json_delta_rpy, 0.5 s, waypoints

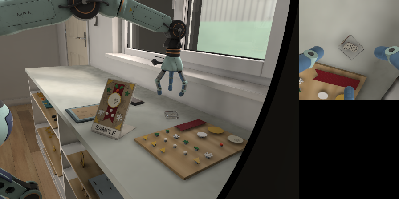R 648 -186 126, 0 0 -100, 99 -16 0, 85, tips 0 -51 147, 44 25 147, -44 25 147. Base. Camera 69 -870 373, 54 78 -31, 83 -56 4

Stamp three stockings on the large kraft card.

{"arm": {"position": {"x": 1.5, "y": -2.7, "z": -62.4}, "rotation": {"roll": 0.3, "pitch": -0.6, "yaw": -15.9}, "thumb": {"thumb_x": 0.0, "thumb_y": 0.2, "thumb_z": 0.0}, "index": {"index_x": 0.3, "index_y": 0.1, "index_z": 0.0}, "middle": {"middle_x": -0.3, "middle_y": 0.1, "middle_z": 0.0}}}
